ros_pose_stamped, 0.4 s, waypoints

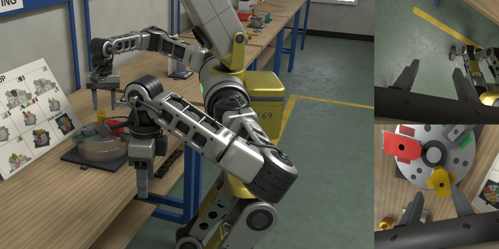R 436 -173 151, 0 0 -100, 100 9 1, 49. L 260 420 221, 0 0 -100, -13 -99 0, 62. Base. Camera 210 1190 725, -4 -90 -43, -100 4 2
right_pose: {position: {x: 0.4362, y: -0.1730, z: 0.1513}, orientation: {x: 0.675, y: 0.738, z: 0.003, w: 0.000}}
right_gripper: {position: 0.0488}
left_pose: {position: {x: 0.2599, y: 0.4198, z: 0.2215}, orientation: {x: -0.998, y: 0.067, z: -0.001, w: 0.000}}
left_gripper: {position: 0.0615}
base: {forward: 0.0000, left: 0.0000, turn_left: 0.000}

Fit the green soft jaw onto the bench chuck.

right_pose: {position: {x: 0.3294, y: -0.2805, z: 0.1355}, orientation: {x: 0.761, y: 0.648, z: 0.000, w: 0.001}}
right_gripper: {position: 0.0497}
left_pose: {position: {x: 0.2598, y: 0.4196, z: 0.2217}, orientation: {x: -0.998, y: 0.068, z: -0.001, w: 0.000}}
base: {forward: -0.0001, left: 0.0000, turn_left: 0.000}
